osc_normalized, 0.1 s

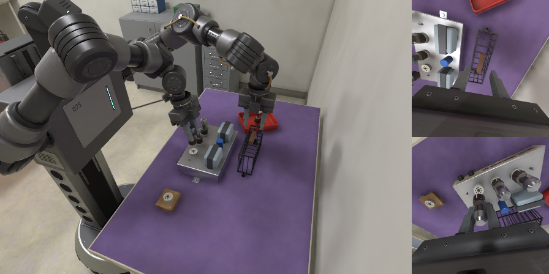R 451 73 140, 23 -5 -97, 18 98 0, 25. L 644 159 171, 0 0 -100, 100 -3 0, 44. Camera 722 -500 700, -27 69 -67, 94 34 -3

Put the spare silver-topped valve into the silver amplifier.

[-0.002, 0.000, -0.048, 0.000, 0.000, 0.000, 1.00, 0.000, 0.000, 0.000, 0.000, 0.000, 0.000, 0.20]
